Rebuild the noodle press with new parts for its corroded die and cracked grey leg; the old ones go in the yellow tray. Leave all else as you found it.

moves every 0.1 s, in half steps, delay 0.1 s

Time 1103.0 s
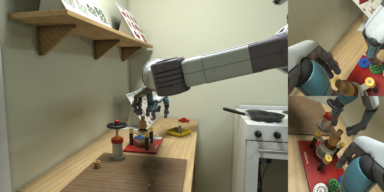C507 R523576610500600500417500444042t522515653i522601655m509554592e653501645 L500561577500600502575501434042t521473654i534411655m509411655e521509441

R487496514500490500500t500505500i500495500m500500498 L524482432516486496500t500501500i499500500m499500500
R488496515500490500500t500502500i500498500m500501501 L529496420521484496500t500504500i500496500m500496500
R489498514500490500500t500503500i500497500m500501500 L532500418521484496500t501500500i500499500m500499500
R489498517500490500500t499500500i500499500m500500501 L532500418520484494500t500503500i500496500m500496500
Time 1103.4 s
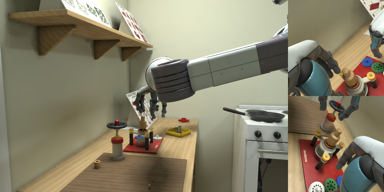C507 R521575613500600500422500438038t522518653i522598655m509555592e649502644 L505559562501599517582509443047t521476654i534408655m509408655e522513421

R487496518500488500500t500502500i500497500 L533498420520484494500t500501500i500499500m500499500e519524401
R487498518500488500500t500505499i500494499m500500497 L528502423521482496500t500504500i500497500m500497500e523524405
R488496515500490500500t501502500i500498500m500500501 L519508427522482495500t500501500i501500500m500500499e530528409
R488494515502490499500t500501500i500498500m500500501 L507514436522482495500t500504500i500497500m500497500
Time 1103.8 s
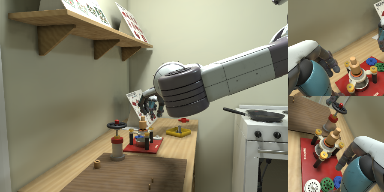C507 R518574617500600499427499432032t521521653i522593654m509554591e646503643 L511559546500595532589515456052t521478654i534406655m509406654e527519401

R488498513502490499500t500504500i500496500m500500499 L497520441524482494500t500501500i500499500m500499500
R488500513500490500500t500502500i500499500m500500501 L488524446524480494500t500504500i500496500m500496501
R487500514500490500500t500503500i500497500m499500500 L485526445524480494500t500501500i500499500m500499500
R487500514500490500500t500501500i500501500m500500502 L487526444525480496500t500504500i500496500m500496500e547530429
